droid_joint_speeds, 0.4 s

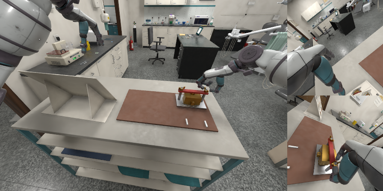R joints 121 44 -96 77 118 -59 -46, 850 -185 114, 0 0 -100, 32 95 0, 14, tips 24 33 132, 26 82 134, 9 54 92. L joints 96 61 -29 100 66 -98 23, 736 459 348, 0 0 -100, -100 0 0, 119, tips 21 14 152, 30 -130 154, 6 -130 154. Torso joints 424. Camera 223 25 508, 75 22 -63, 29 -96 0

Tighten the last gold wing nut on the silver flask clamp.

[0.00, 0.00, 0.00, 0.01, -0.01, 0.01, 0.02, 0.92, 0.000, 0.012, 0.003, 0.002, -0.015, 0.002, 0.000, 0.000, 0.000, 0.00, 0.00, 0.00, 0.00, 0.00, 0.00, 0.00, 0.00, 0.000, 0.000, 0.000, 0.000, 0.000, 0.000, 0.000, 0.000, 0.000, 0.000]
